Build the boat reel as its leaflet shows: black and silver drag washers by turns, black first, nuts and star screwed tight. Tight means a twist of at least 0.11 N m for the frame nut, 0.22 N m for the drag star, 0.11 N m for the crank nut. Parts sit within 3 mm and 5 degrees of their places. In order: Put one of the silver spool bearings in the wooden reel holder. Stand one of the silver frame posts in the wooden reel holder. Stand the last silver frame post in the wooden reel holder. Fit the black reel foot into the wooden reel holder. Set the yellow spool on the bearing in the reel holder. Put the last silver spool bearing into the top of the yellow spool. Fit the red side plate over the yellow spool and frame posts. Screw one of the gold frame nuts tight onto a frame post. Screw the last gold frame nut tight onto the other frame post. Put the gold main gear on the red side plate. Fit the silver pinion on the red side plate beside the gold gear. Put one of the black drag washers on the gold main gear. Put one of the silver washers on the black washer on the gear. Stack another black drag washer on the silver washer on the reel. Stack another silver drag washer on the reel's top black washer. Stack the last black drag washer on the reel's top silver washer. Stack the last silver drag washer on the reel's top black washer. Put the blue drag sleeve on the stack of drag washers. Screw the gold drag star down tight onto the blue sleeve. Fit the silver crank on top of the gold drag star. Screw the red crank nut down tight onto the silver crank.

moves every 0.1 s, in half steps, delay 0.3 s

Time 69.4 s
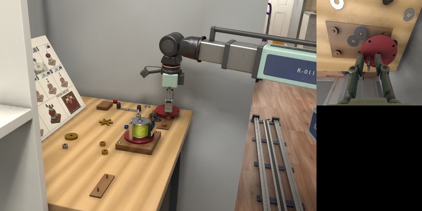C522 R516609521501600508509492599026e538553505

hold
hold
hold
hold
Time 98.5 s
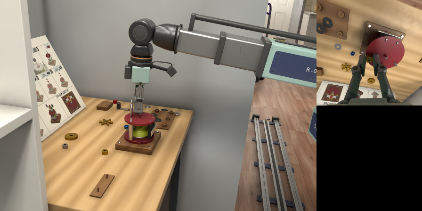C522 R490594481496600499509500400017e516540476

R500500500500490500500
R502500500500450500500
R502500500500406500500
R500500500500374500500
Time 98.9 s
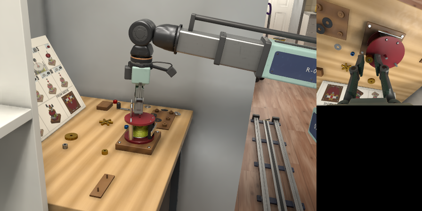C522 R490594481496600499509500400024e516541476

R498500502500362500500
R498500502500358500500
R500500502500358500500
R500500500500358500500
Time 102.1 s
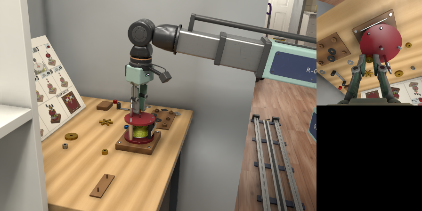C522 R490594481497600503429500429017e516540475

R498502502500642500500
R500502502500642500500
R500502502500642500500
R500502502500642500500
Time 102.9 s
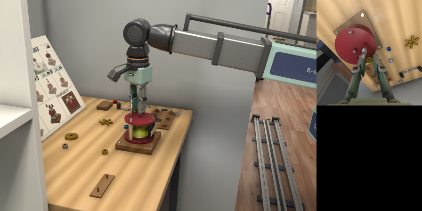C522 R490594481503600503432500574017e513540475

R502502502500642500500
R502502502500642500500
R502502502500642500500
R502502500500642500500
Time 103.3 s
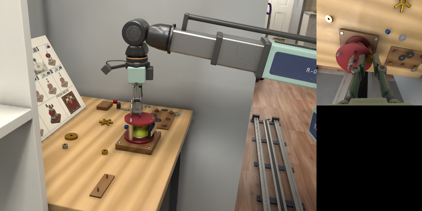C522 R490595481504600499513500599017e512540477

R502502500500644500500
R502500500500644500500
R502500500500642500500
R502502500500642500500
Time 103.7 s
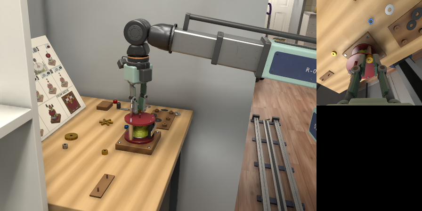C522 R490595481502600496584500554017e513541478

R502502500500642500500
R500502500500642500500
R500502500500642500500
R500502500500642500500
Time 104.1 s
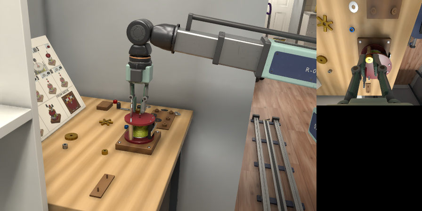C522 R490595481499600496595500470017e515541478

R500502500500636500500
R500502500500594500500
R500502500500548500500
hold
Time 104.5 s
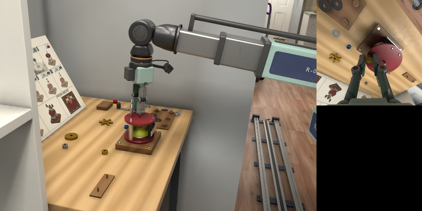C522 R490595481496600498539500408017e516541477

hold
hold
R500502502500500500514
R498502502500500500507
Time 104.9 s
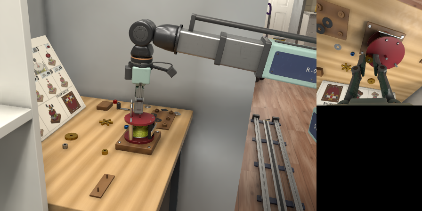C522 R490595481496600500509500400017e517541476

hold
hold
R500498500500490500500
R500500500500450500500
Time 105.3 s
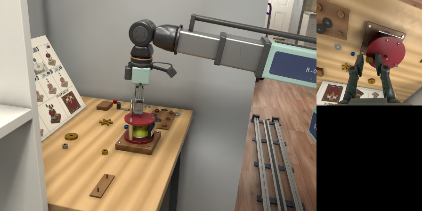C522 R490595481496600500508500400024e517541476

R502500500500404500500
R502500500500370500500
R502500500500358500500
R500500500500356500500
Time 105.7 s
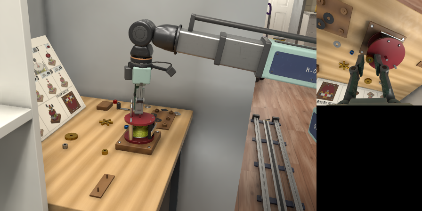C522 R490595481496600499525500403024e516541477

R498500500500356500500
R498500500500356500500
R500500500500356500500
R500500500500354500500
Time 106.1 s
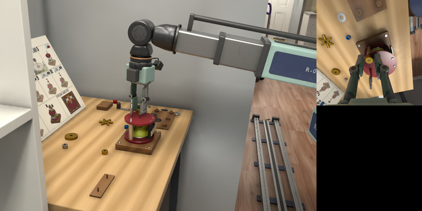C522 R490595481498600496589500455024e516541478

R498500500500354500500
R498500500500354500500
R498500500500356500500
R500500500500356500500
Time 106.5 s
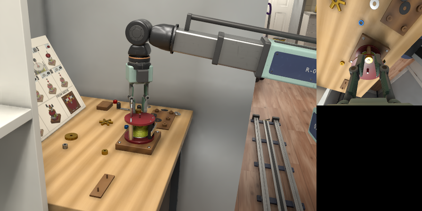C522 R490595481501600496591500541024e514541478

R500500500500356500500
R500500498500356500500
R498500498500356500500
R498500498500354500500
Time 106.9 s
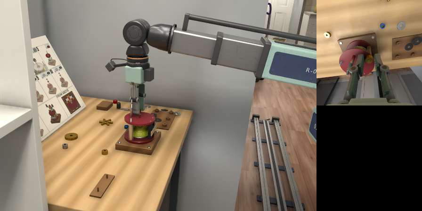C522 R490595481504600499516500599024e512541477

R500500500502354500500
R502500500502354500500
R502500500500356500500
R500500498500356500500
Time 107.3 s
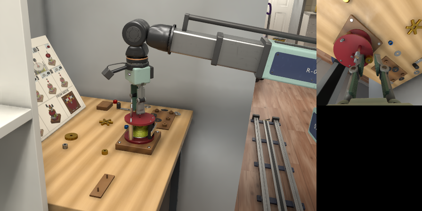C522 R490595481503600502442500581024e512541476

R500500498500356500500
R500500498500354500500
R502500500500354500500
R500500500500356500500
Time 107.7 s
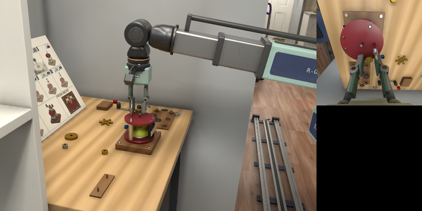C522 R490595481500600504400500507024e514541475

R500500500500364500487
R500500500500404500500
hold
hold
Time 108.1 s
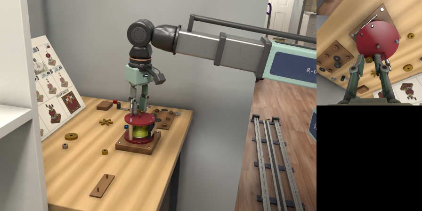C522 R489595481497600503432500427024e516541475

R500500500500506500500
R500500500500548500493
R500500500500594500500
R498500500500626500500
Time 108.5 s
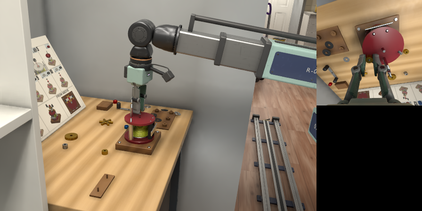C522 R490595481496600502457500409017e516541475

R498500500500638500500
R498500500500642500500
R498500500500642500500
R498500500500642500500
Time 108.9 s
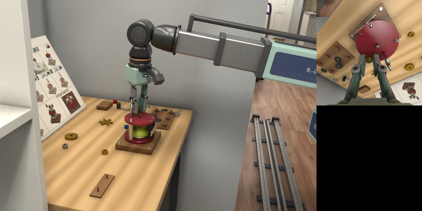C522 R490595481498600503416500446017e515541475

R498500502500642500500
R498500502500642500500
R498500502500642500500
R498500502500644500500
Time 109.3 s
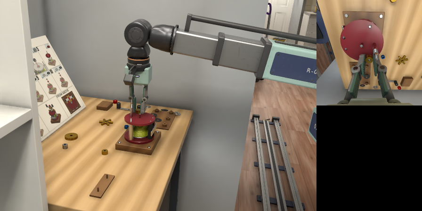C522 R490595481501600504404500529017e514541475

R498500502500644500500
R498500502500642500500
R500500502500642500500
R500500502500642500500
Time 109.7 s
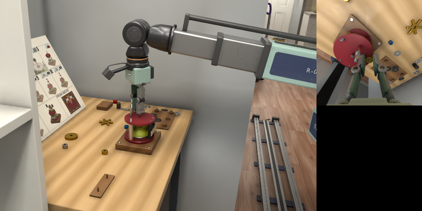C522 R490595481504600501461500592017e512541476

R500500502500642500500
R500500502500642500500
R500500502500642500500
R500500500500644500500
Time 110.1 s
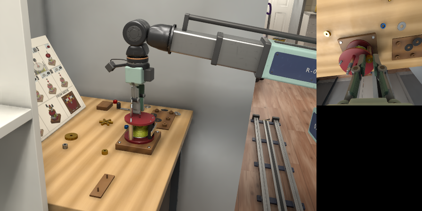C522 R490595481504600498545500589017e512541477

R502500500500644500500
R502500500500644500500
R502500500500642500500
R500500500500642500500
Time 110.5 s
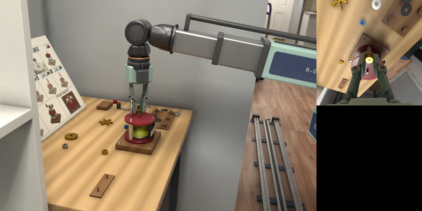C522 R490595481501600496597500523017e514541478

R500500498500644500500
R500500498500644500500
R500500500500636500500
R500500500500596500500
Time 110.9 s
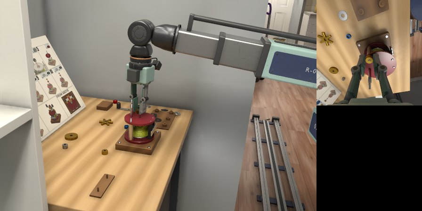C522 R490595481497600497581500441017e516541478

hold
R500500500500516500500
hold
hold
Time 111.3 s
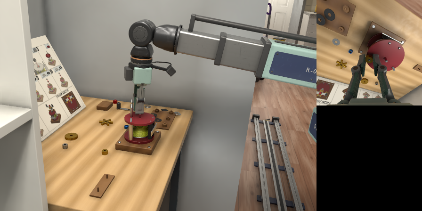C522 R490595481496600499522500402017e516541477

R500500500500500500514
R500500500500500500508
hold
hold
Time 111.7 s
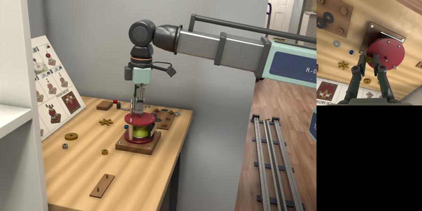C522 R490595481496600499519500402017e517541476

R502496500
R502474500500498500500
R500444500500494500505
R497412495502472500500
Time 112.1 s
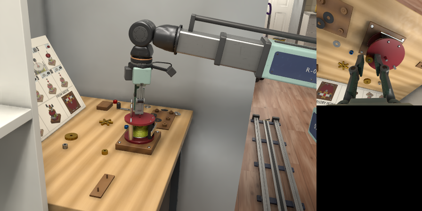C522 R490595481496600499519500402025e517541476

R490392488502448500500
R480400474502422498500
R470422462502404498500
R462468451502394498500
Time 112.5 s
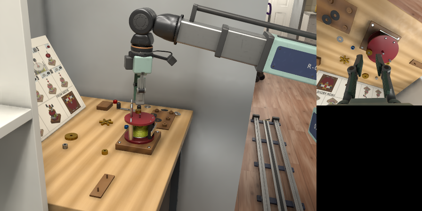C522 R489582480496600499533501406030e516530476

R459510446504390499500
R457548446504388499500
R457568446502388498500
R459578446502390498500
